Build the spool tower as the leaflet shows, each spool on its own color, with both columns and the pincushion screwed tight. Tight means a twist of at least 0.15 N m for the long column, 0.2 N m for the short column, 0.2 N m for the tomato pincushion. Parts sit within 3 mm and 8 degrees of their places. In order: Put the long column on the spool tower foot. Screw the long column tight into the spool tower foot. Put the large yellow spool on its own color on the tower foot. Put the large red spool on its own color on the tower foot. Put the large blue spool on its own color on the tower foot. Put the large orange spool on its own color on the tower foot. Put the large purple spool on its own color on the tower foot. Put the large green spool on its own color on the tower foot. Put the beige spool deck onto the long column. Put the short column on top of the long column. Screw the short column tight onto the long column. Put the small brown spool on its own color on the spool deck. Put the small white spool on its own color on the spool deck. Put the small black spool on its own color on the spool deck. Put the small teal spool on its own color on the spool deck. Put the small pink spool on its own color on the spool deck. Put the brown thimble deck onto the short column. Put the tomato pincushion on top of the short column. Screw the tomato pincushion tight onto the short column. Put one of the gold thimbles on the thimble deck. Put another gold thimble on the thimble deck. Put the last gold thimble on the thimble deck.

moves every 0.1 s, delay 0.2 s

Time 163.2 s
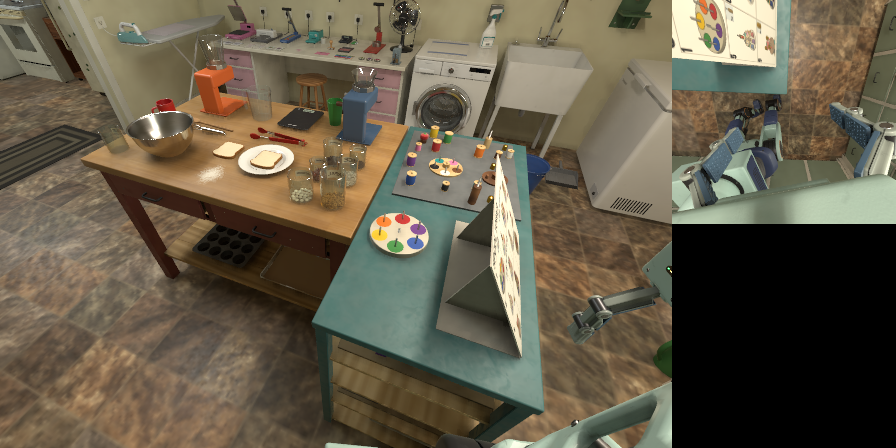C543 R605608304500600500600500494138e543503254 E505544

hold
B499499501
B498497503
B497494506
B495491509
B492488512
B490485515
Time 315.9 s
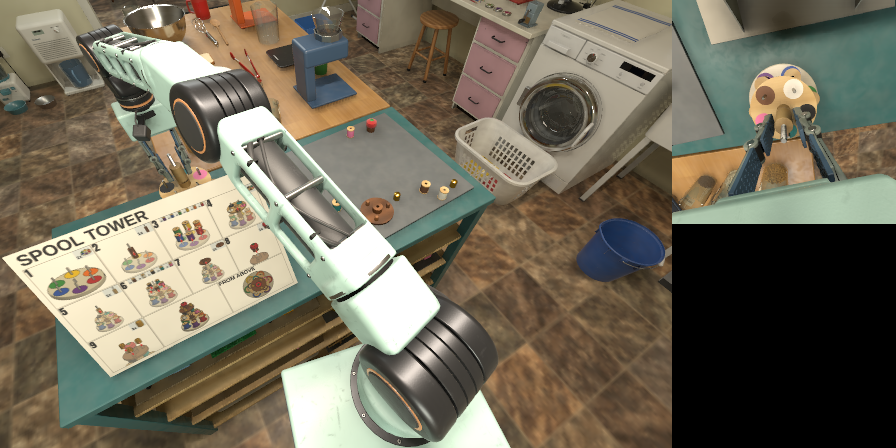C554 R400637388500600499423500436035e466558331 E482554

R500501499500488500500e515509518
R500499501500490500480e515512518
R500500502
R499501501500506501500
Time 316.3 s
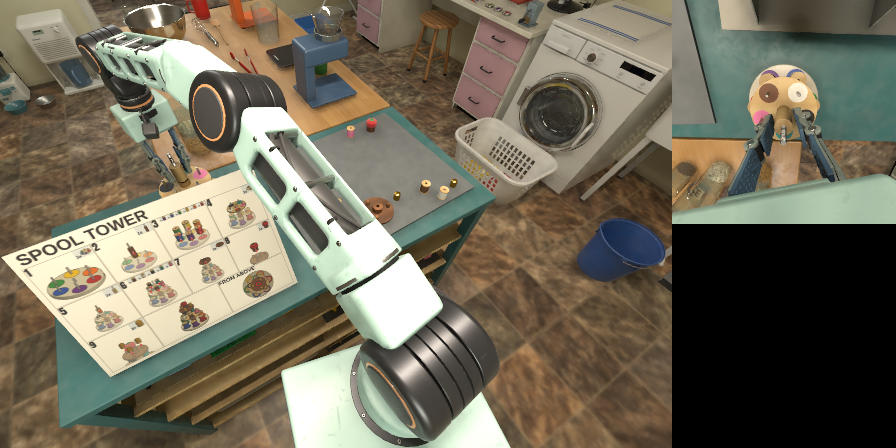C554 R400637387501600499435500424032e471561336 E482554

R500502500500523500500
R500502500500539500500
R500502500500550500500
R500502501500554500500
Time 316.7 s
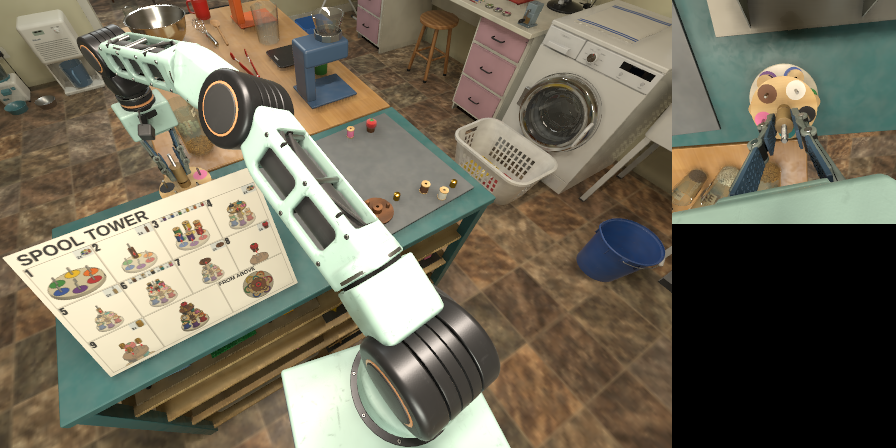C554 R400637388500600499415499447026e471561337 E482554

R500502501500554500500
R500502501500555500500
R500502501500556500500
R501502501500556500500
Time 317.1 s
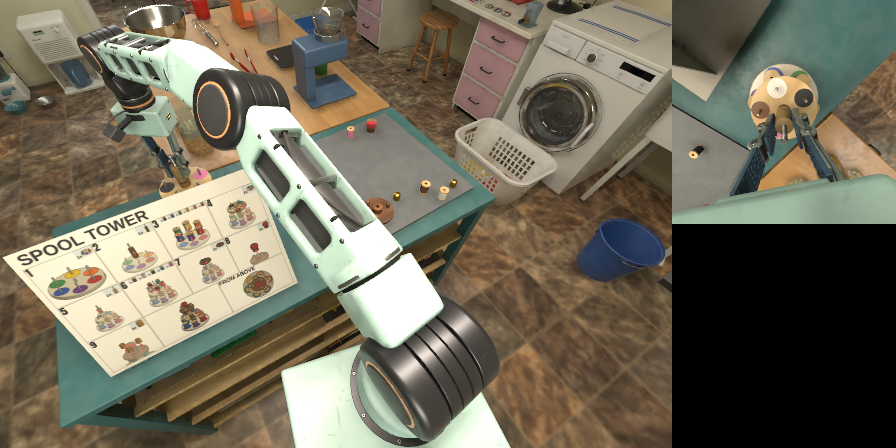C554 R400637388499600500403499526026e470560335 E482554

R501502501500555500500
R501502501500554500500
R501502501500555499500
R501502501500555499500
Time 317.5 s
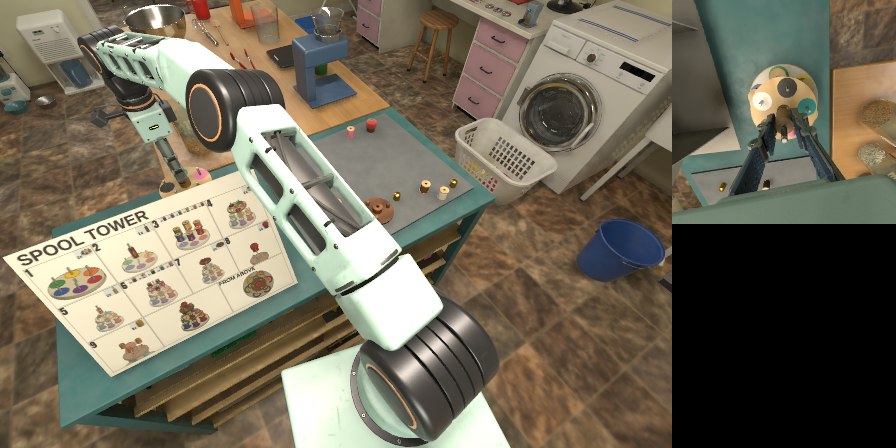C554 R400637388499600500454499589026e469558333 E482554

R501502500500555499500
R501502500500556500500
R501502500500555500500
R501502500500554500500
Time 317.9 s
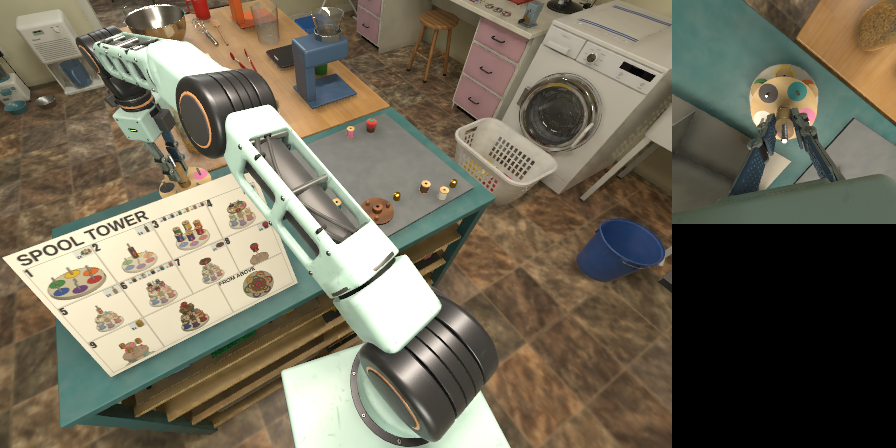C554 R400637388499600501536499593026e467558331 E482554

R501502500499554500500
R501502499499555500500
R501502499500556499500
R501502499500555499500
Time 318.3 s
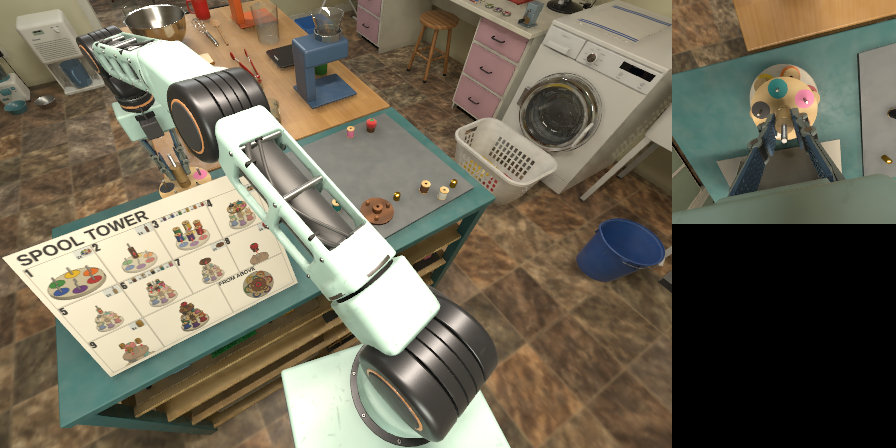C554 R400637388500600501588500547026e466558330 E482554

R501502499500555500500
R500503499500555500500
R500503499499554500500e498503500
R500502499499556500500e499502500
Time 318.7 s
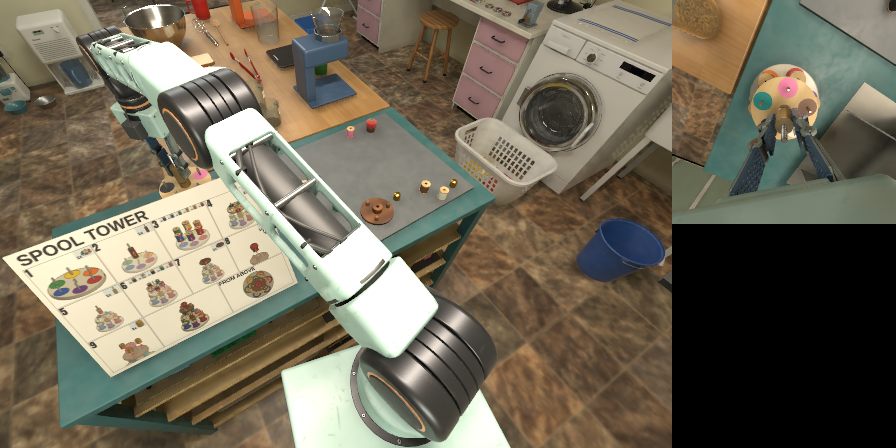C554 R400637388501600501594500466026e464558328 E482554

R500502499500554500500
R500503499500554500500
R500503499500555500500
R500503500500556500500
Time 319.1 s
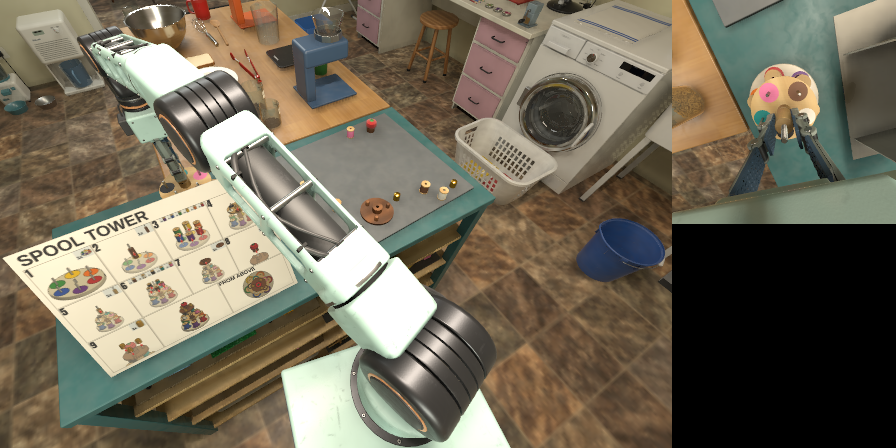C554 R400637388500600500539500408026e463558328 E482554

R500503500500555500500
R499503500500548500500
R499503500500532499500
R499503500500518500500
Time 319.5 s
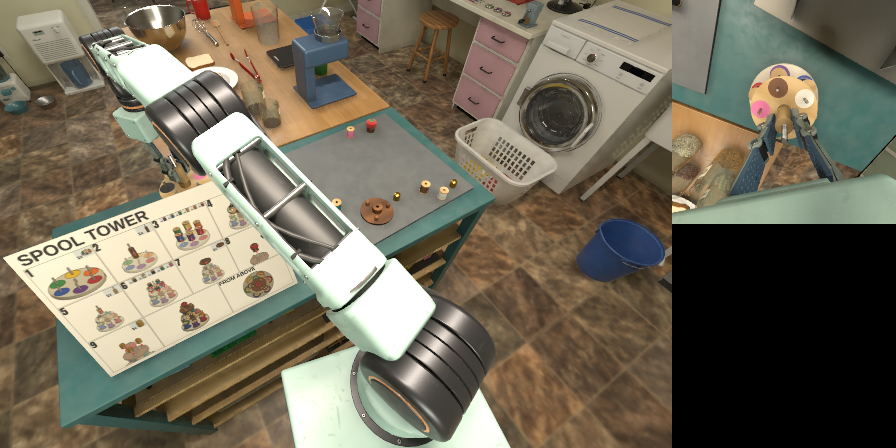C554 R400637388500600500452499412026e461558326 E482554

R500504500499513500500e495503496
R500504500499513500500e487508490
R501504500500513499500e482513484
R499503500501510499500e484513486
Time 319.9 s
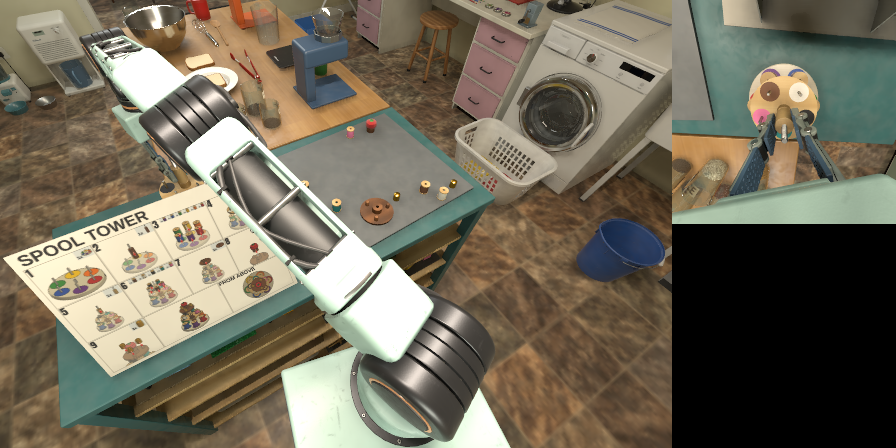C554 R400638388499600499434499424026e460559325 E482554

R499502501e490508492
hold
hold
hold
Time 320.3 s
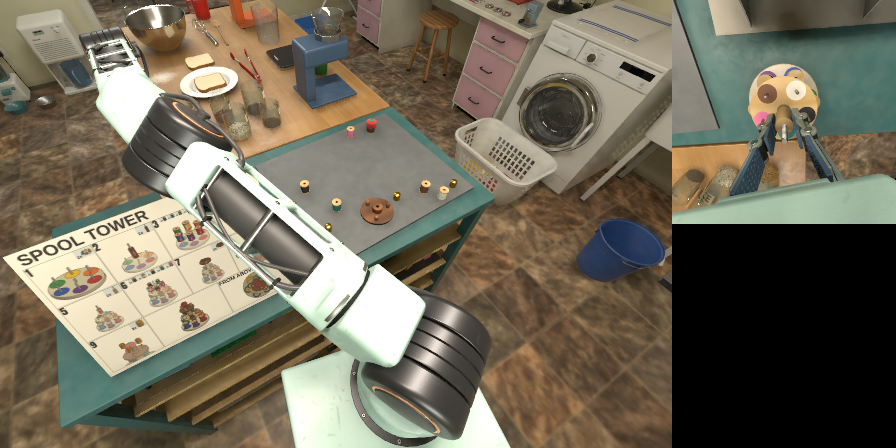C554 R400638388500600499426499432026e455563320 E482554

R500501501500500500514
R500500501500497500509
R500499501500481500500
R499498499501464500500
R499499499501453500500
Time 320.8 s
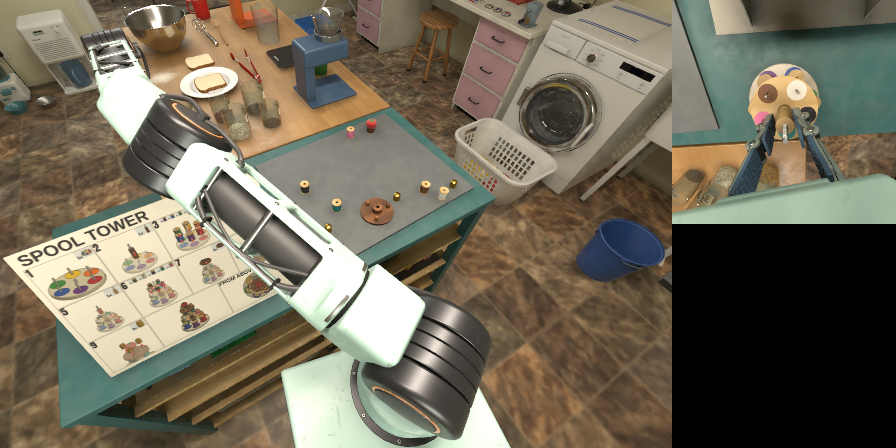C554 R400638388500600499427499431036e455563320 E482554

R500500499500448500500
R500500501500446500500
R500500501500447500500
R500500500500446500500
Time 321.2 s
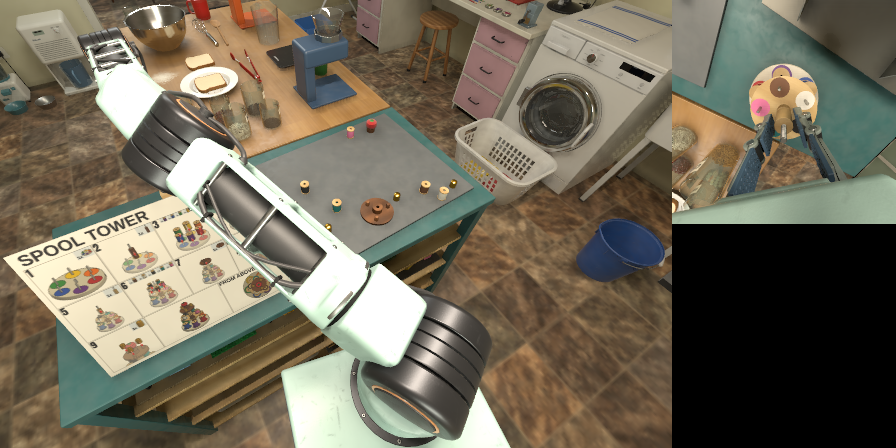C554 R400638388500600499486499401035e456561320 E482554

R500500500500445500500
R500500500500446500500
R500500500500446500500
R500500500500446500500
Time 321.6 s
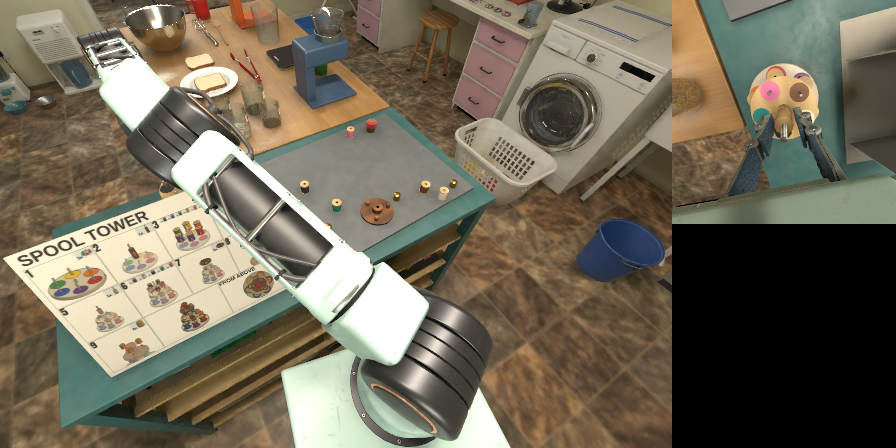C554 R400638388501600500563500423035e457561321 E482554

R500500500500446500500
R500500500500446500500e501500501
R500500500500445500500e501500501
R500500499500445500500e503498502
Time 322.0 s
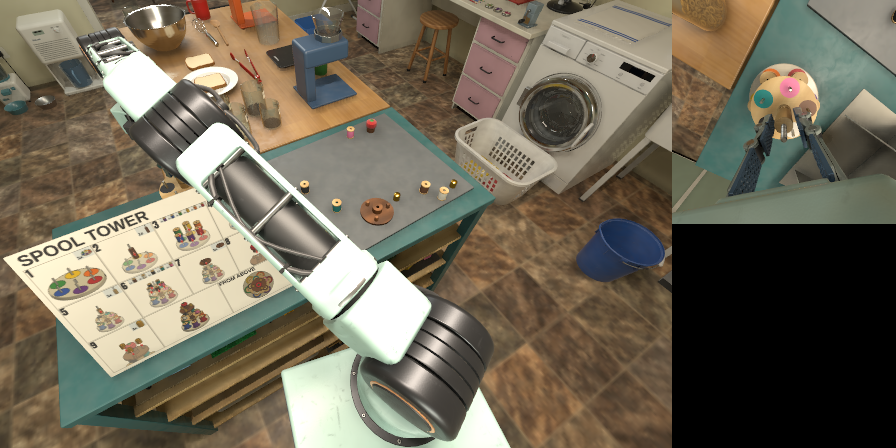C554 R400638388500600501600500493035e458559323 E482554

R501500500500446500500e504497503
R500500500500446500500e503498504
R499500500500446500500
R500500500500446500500
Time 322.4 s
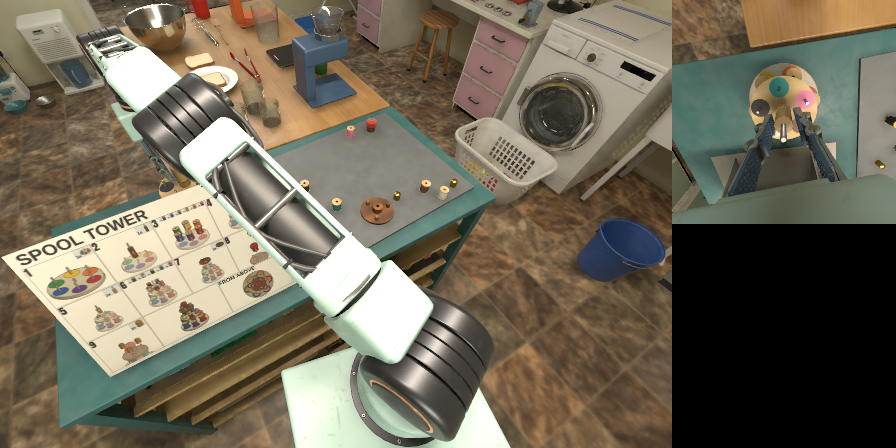C554 R400637388500600501572500570035e460558323 E482554

R500500500500446500500
R500500500500446500500
R500500501501445500500
R500500500501446500500
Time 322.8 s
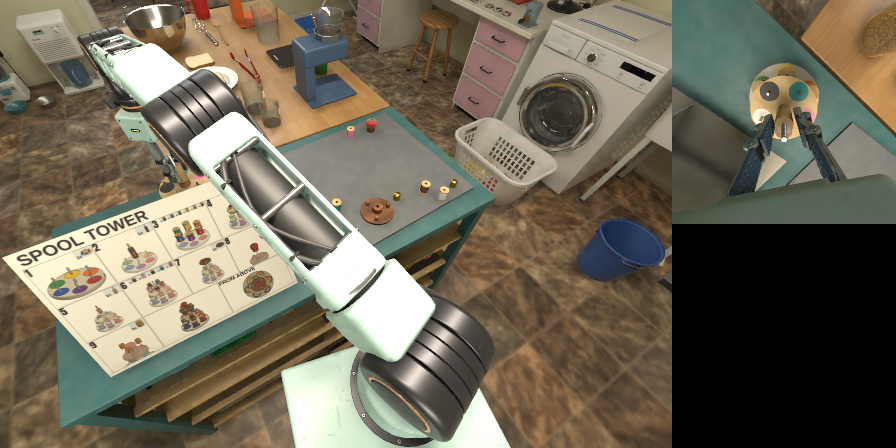C554 R400637388499600500487500599035e462557326 E482554

R500500499500446500500
R501500500500446500500
R500500501500446500500
R500499501500445500500
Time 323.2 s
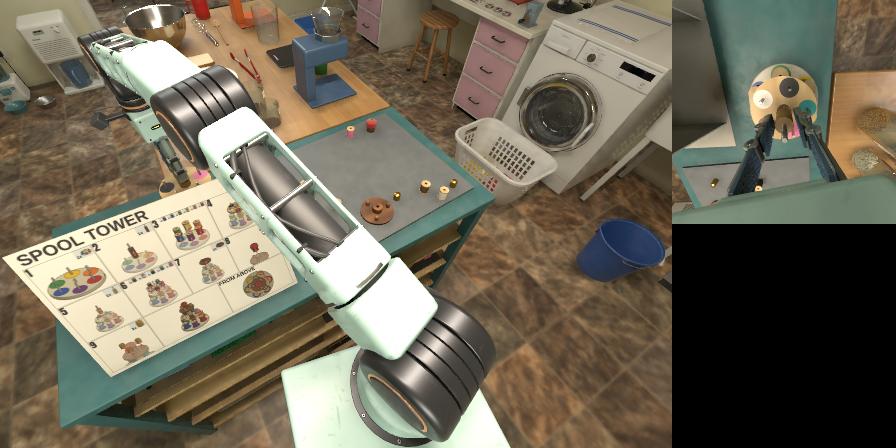C554 R400637388499600500424499565035e463557327 E482554

R500500500500445500500
R500501499500446500500
R500500500500449500500
R500500500500464500500
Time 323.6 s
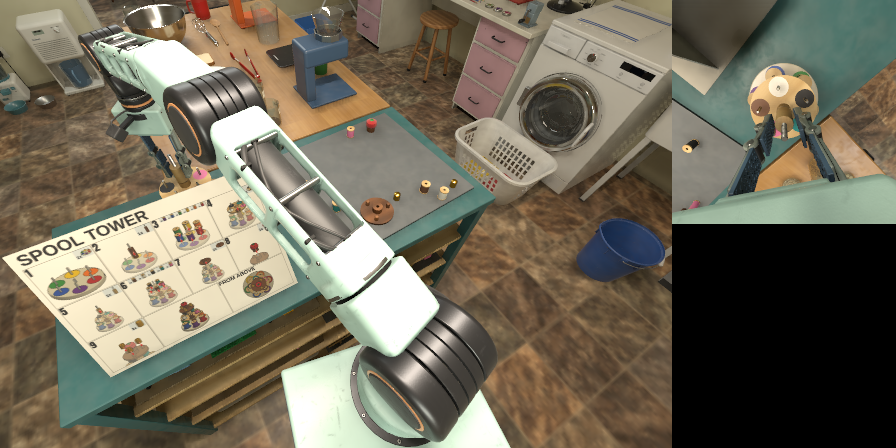C554 R400637388499600499401499488035e465558329 E482554

R500500500500479500500
R500501500500486500500
R500501499500488500500e509504510
R500501499500488500500e516509518
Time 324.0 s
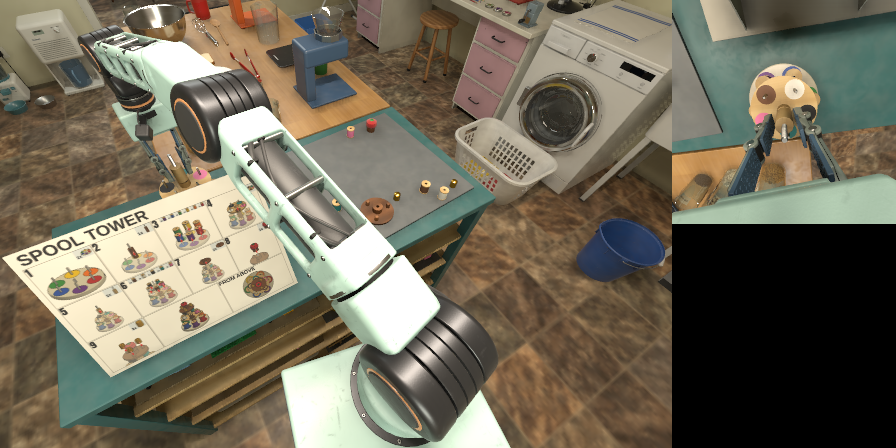C554 R400637388500600499423499436035e466559331 E482554

R500499501500491500480e514510517
R500500501500495500500e507507509
R499501501500505500500
R499501500500524500500
